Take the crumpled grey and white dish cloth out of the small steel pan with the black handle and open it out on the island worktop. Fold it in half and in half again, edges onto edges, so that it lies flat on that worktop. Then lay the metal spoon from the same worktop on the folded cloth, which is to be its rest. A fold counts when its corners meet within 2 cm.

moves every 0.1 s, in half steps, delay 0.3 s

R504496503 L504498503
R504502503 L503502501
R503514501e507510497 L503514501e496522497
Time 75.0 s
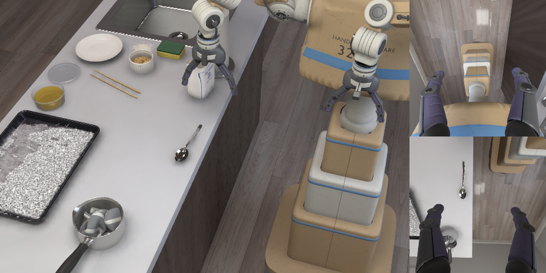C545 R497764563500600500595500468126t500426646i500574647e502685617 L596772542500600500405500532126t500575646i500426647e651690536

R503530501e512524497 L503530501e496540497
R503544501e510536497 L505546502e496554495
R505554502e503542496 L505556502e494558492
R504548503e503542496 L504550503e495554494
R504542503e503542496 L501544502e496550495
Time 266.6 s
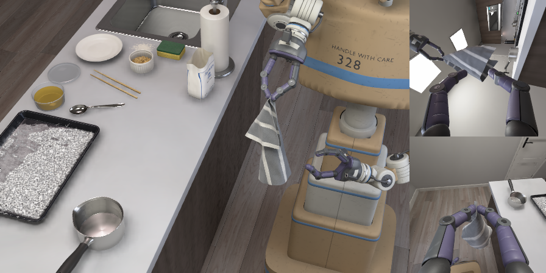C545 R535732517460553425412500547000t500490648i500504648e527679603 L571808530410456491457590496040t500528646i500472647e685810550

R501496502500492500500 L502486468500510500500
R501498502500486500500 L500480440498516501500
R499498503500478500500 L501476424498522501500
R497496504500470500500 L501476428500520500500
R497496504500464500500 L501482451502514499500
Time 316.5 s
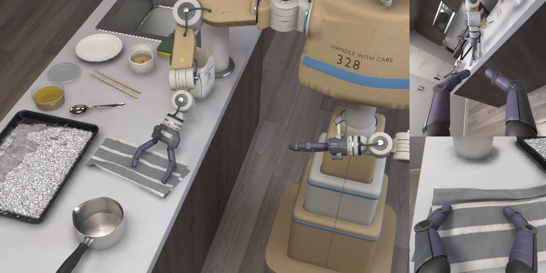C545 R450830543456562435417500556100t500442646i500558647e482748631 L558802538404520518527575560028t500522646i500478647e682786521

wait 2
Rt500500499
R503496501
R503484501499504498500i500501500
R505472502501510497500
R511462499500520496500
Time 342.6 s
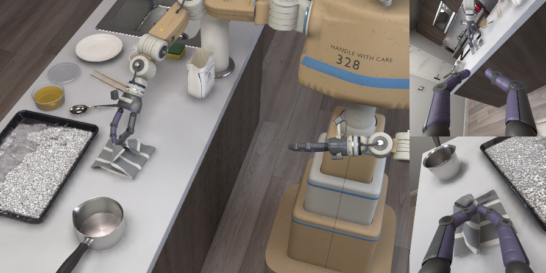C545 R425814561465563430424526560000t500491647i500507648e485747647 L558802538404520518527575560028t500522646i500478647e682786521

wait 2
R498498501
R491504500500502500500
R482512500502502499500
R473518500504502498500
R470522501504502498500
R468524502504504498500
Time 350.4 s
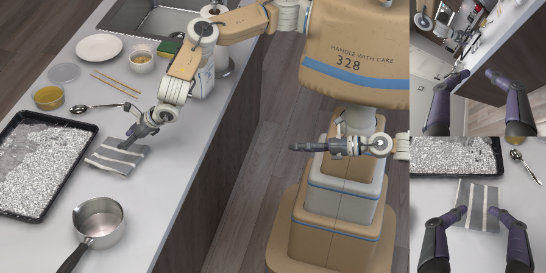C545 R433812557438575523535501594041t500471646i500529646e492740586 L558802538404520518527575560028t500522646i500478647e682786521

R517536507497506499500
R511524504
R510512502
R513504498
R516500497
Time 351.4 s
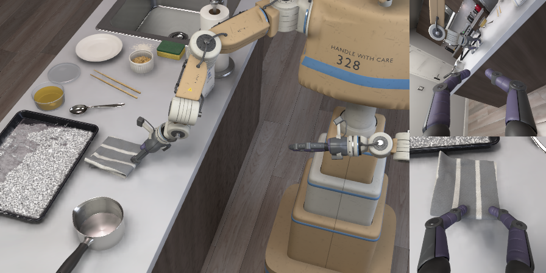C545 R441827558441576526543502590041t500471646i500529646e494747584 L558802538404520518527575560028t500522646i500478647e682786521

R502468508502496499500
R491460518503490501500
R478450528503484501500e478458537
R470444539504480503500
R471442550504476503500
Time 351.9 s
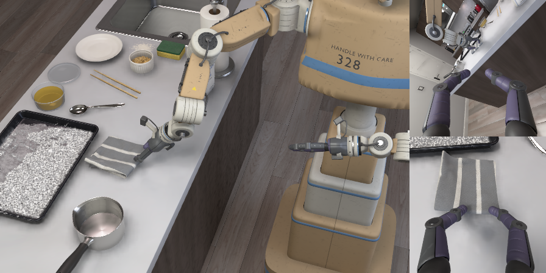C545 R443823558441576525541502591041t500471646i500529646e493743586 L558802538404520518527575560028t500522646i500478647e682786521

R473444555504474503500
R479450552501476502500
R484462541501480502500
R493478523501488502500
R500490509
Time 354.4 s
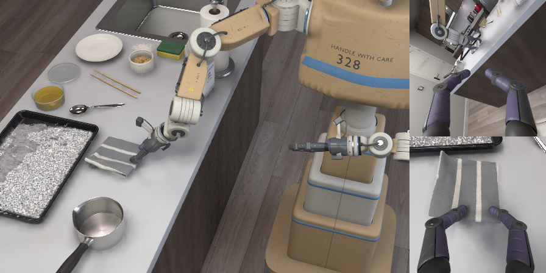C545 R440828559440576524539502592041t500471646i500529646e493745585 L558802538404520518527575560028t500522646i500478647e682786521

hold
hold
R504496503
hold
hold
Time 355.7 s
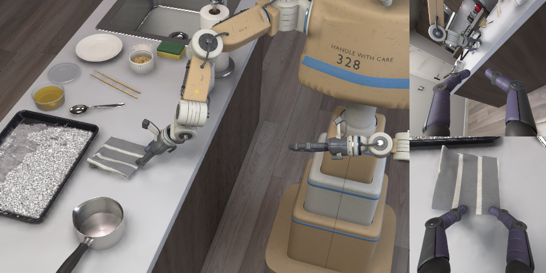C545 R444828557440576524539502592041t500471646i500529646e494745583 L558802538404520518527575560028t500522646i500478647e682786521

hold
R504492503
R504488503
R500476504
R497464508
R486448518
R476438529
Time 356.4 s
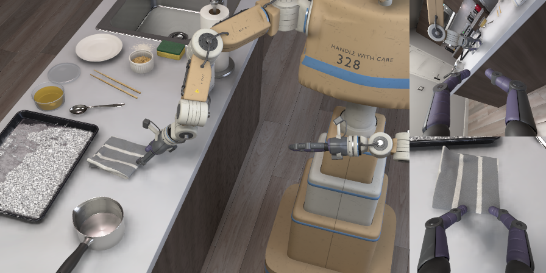C545 R445827557440576524539502592041t500471646i500529646e494745583 L558802538404520518527575560028t500522646i500478647e682786521

R463442544500494500500
R453454558499490498500
R442476570499482498500
R438494574500478500500
R433504577500474500500
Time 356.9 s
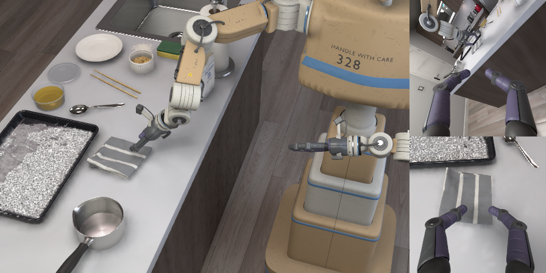C545 R439815562440576523538502592041t500471646i500529646e490738591 L558802538404520518527575560028t500522646i500478647e682786521

R433506577499474498500
R433506579497474499500e491532615
R433504579498474501500
R432504579500472500500
R433504577498472501500
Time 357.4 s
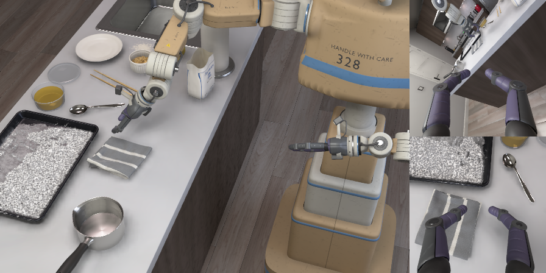C545 R420815582438578509518502598041t500471646i500529646e482740625 L558802538404520518527575560028t500522646i500478647e682786521

R432506579498472501500
R434506576498474501500
R434506576500474500500
R440504569500476500500
R453502554500480500500
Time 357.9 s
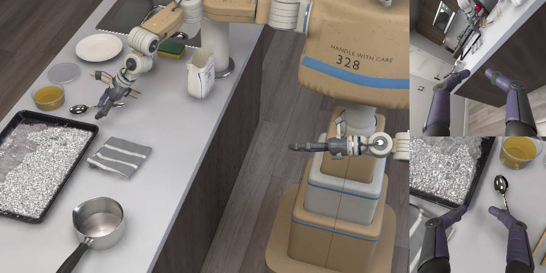C545 R404817599438579496497503600041t500471646i500528646e483745641 L558802538404520518527575560028t500522646i500478647e682786521

R472498534498488501500
R490496516499494503500
R501494506
hold
hold
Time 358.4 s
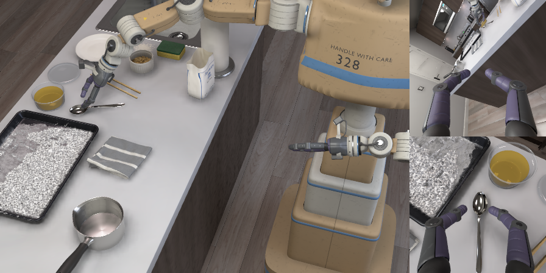C545 R390819614441579484479504598041t500471646i500529646e483746640 L558802538404520518527575560028t500522646i500478647e682786521

R505496502
hold
R504498503t500494500i500505500
R503500501
R500506500
R495514498
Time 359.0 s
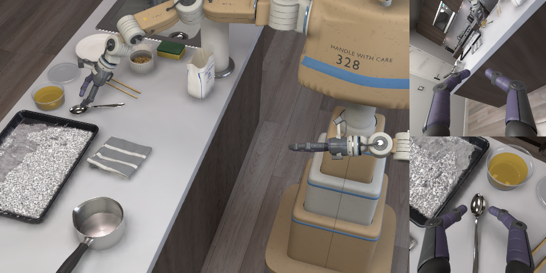C545 R389819615440579484478504597043t500470646i500529646e483746640 L558802538404520518527575560028t500522646i500478647e682786521

R493520499
R495522498
R497522499500500500500
R503520501
R504514500
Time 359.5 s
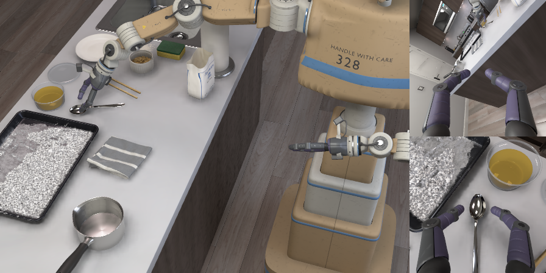C545 R387824614440579484478503597051t500466646i500533646e482749633 L558802538404520518527575560028t500522646i500478647e682786521

R505508502
R505502502
hold
hold
hold
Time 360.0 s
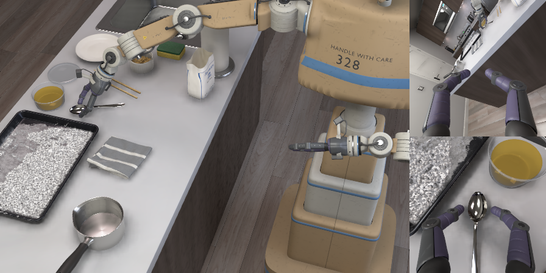C545 R386829614441579484478503597051t500466646i500533646e482753630 L558802538404520518527575560028t500522646i500478647e682786521

hold
R507494501
R509492500
hold
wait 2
Rt500505500i500496500
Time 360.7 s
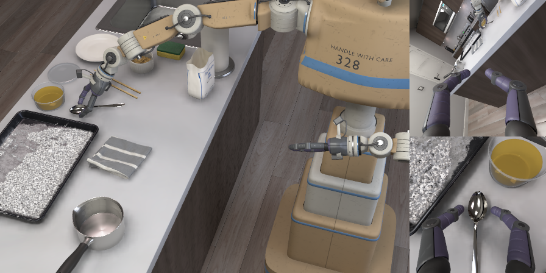C545 R386829614440579484478503597051t500466646i500533646e482752630 L558802538404520518527575560028t500522646i500478647e682786521

hold
Ri500496500
Rt500505500i500496500
Ri500496500
Rt500505500i500496500
Rt500504500i500496500
Rt500504500i500496500
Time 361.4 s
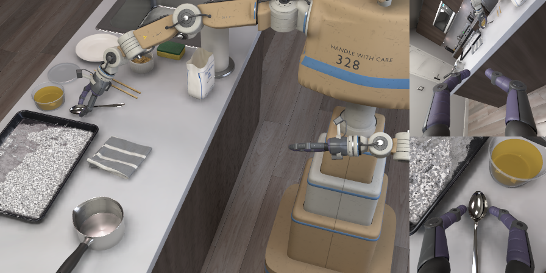C545 R386829614441579484478503598040t500472646i500528646e482752630 L558802538404520518527575560028t500522646i500478647e682786521

Rt500504500i500496500
Rt500504500i500496500
Rt500504500i500496500
Rt500504500i500496500
Rt500504500i500501500
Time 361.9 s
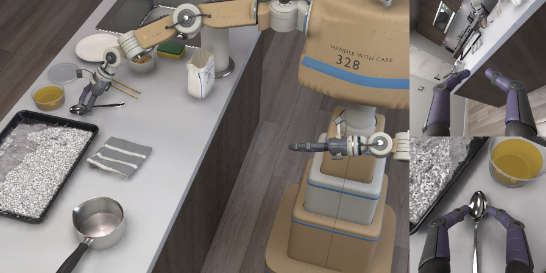C545 R386829614440579484478503597028t500479646i500523646e482752630 L558802538404520518527575560028t500522646i500478647e682786521

Rt500504500
Rt500501500i500499500
Rt500503499i500493499
Rt500505498i500488497
hold
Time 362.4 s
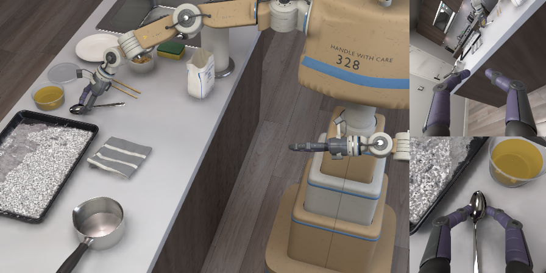C545 R386829614441579484478503597021t500484646i500522646e482752630 L558802538404520518527575560028t500522646i500478647e682786521

Rt500505499i500492498
Rt500503499
Rt500503499i500496499
Rt500505498i500493497
R505494502t500511495i500484493
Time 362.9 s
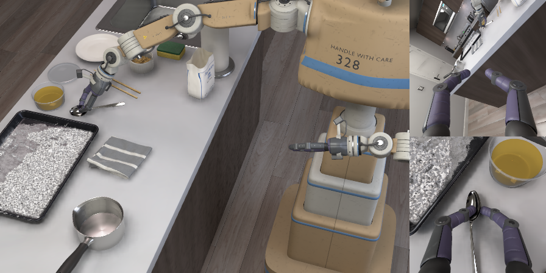C545 R386829614440579484478503598005t500489644i500511644e482752630 L558802538404520518527575560028t500522646i500478647e682786521

R505492502t500517492i500476488
R505490502
R506488504t500517491
R506480504t500517492i500478488
R508470503
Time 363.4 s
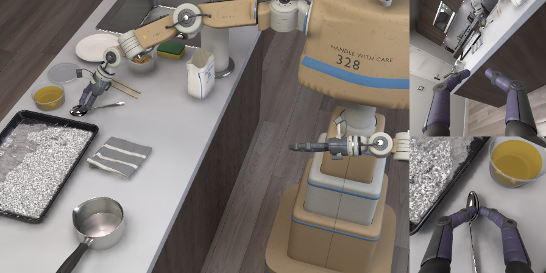C545 R386828614440579484478504597000t500491644i500508643e482752630 L558802538404520518527575560028t500522646i500478647e682786521

R509466500i500477487
R510464502
R510470502
R507478501
R504486500
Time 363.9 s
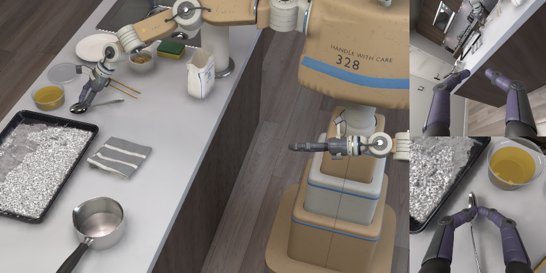C545 R387823614440579484478504597000t500494644i500507644e482748634 L558802538404520518527575560028t500522646i500478647e682786521

hold
hold
R510488497
R514482491
R519472480
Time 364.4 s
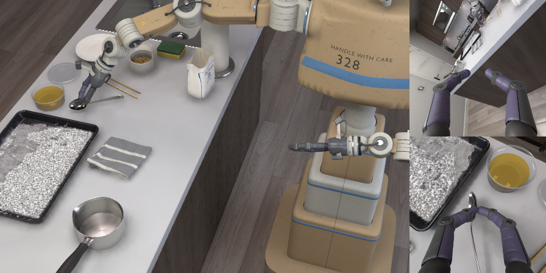C545 R387820614440579484478503597000t500494644i500507644e482747635 L558802538404520518527575560028t500522646i500478647e682786521

R525464468497500499500
R530462457496500497500
R534466450494500496500
R535476443494500496500
R536486436491500495500
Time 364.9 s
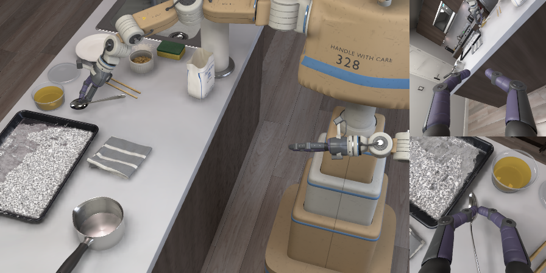C545 R390815609441579483478505597000t500494644i500507643e483745640 L558802538404520518527575560028t500522646i500478647e682786521

R535494434491500495500
R535498434488500494500
R535498434488500494500
R534498433488498494500
R534498433488498494500
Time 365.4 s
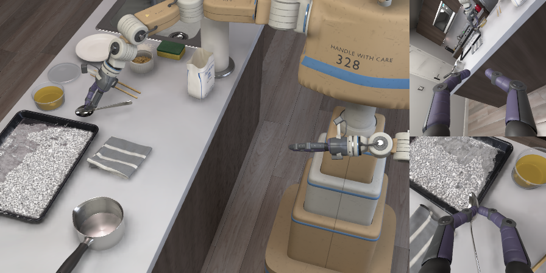C545 R398811593443579478479512597000t500494644i500507643e483744639 L558802538404520518527575560028t500522646i500478647e682786521

R536498432488500494500
R534498433488500494500
R532500438488500494500
R530506446489498496500
R526512452491498495500
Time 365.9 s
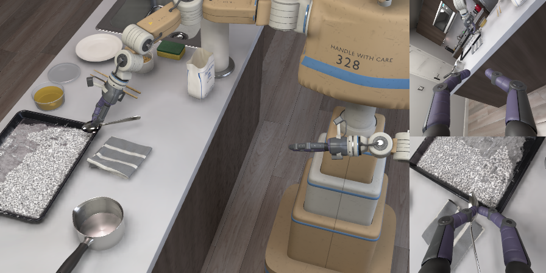C545 R407812575447579470479522595000t500494644i500507643e482743633 L558802538404520518527575560028t500522646i500478647e682786521

R522520463494500496500
R518526473494500496500
R514526482495500498500
R511524486495500498500
R509516491
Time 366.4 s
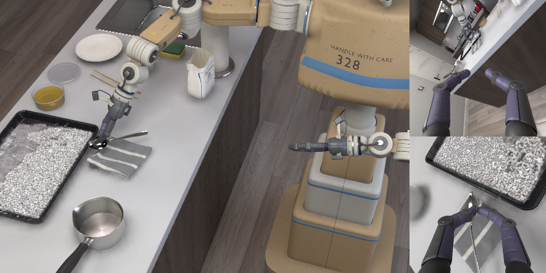C545 R412816562450579464480530593000t500494644i500507643e482743628 L558802538404520518527575560028t500522646i500478647e682786521

R507508497497500499500
R504502500
hold
hold
hold
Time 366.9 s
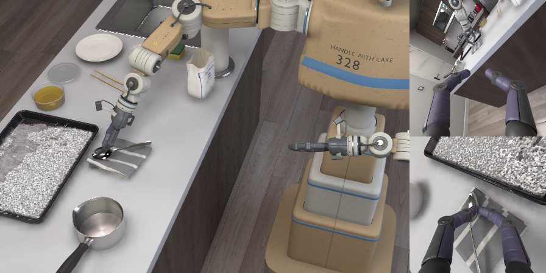C545 R414822558452579461480533592000t500494644i500507643e482745626 L558802538404520518527575560028t500522646i500478647e682786521

hold
R503494501
hold
R503496501
R503496501
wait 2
R502498499
R499500498
R498504496
R496506497
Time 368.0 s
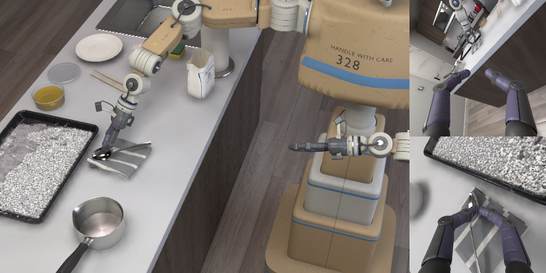C545 R414822558452579461480533592000t500494644i500507643e481745625 L558802538404520518527575560028t500522646i500478647e682786521

R499508498
R502506499
R504506503
hold
R504500503
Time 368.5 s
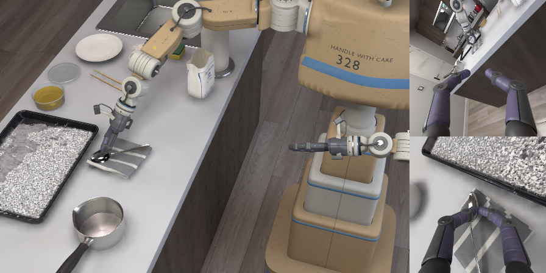C545 R413825557452579461480534592000t500494644i500507643e482746622 L558802538404520518527575560028t500522646i500478647e682786521

hold
hold
hold
R503494501501500502500t500508496i500488495
Rt500499500i500499500
